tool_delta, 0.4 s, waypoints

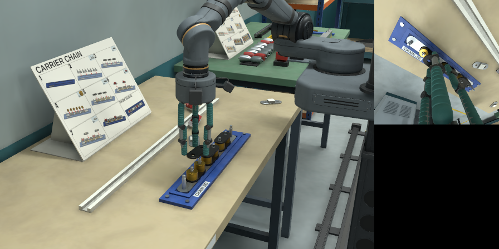R 22 534 1121, 0 100 0, -86 0 52, 48. Base. Camera 1471, 0 39 92, 100 0 0

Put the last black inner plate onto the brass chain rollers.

R517495512500501488491 B500500500
